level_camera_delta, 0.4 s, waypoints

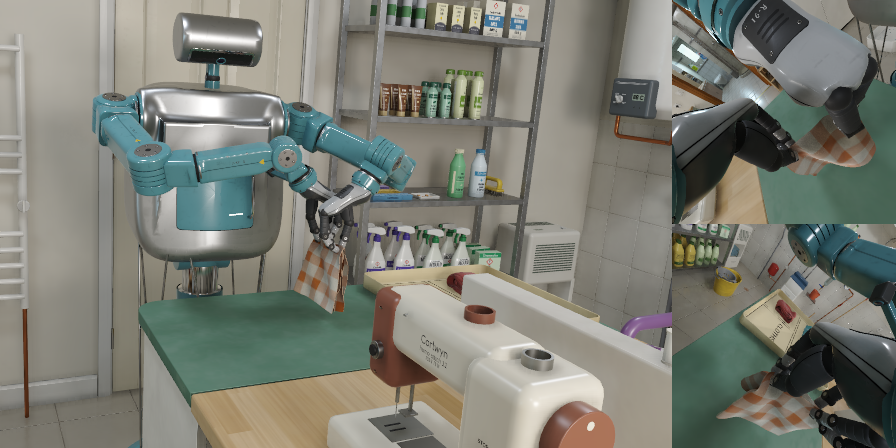R 0 376 1583, 5 100 3, 90 -6 44, 0, tips 14 33 124, 21 46 124, 4 46 125. L 26 375 1496, 5 100 3, 90 -5 44, 1, tips 15 -33 124, 21 -49 125, 5 -50 125. Base. Camera 1417, 2 21 98, 100 -7 0

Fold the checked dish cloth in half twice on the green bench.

R500500499500500500501t502510498i500494498m500497498 L499500500500500500499t502483494i499511495m500505497 B500500500
